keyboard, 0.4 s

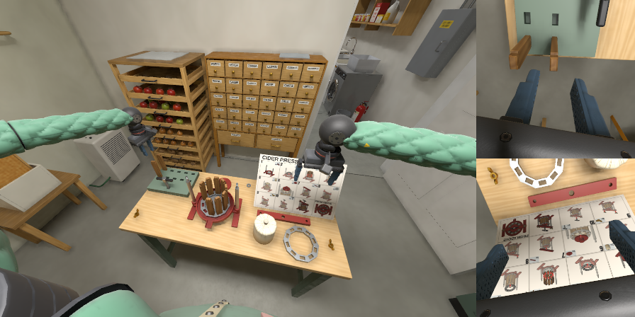R 276 448 381, 0 100 0, -99 0 17, 110. L -494 559 677, 0 100 0, -36 0 -93, 35. Camera 802, 0 67 74, 100 0 0

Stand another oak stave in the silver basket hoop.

L> a6 f47 w3 q9
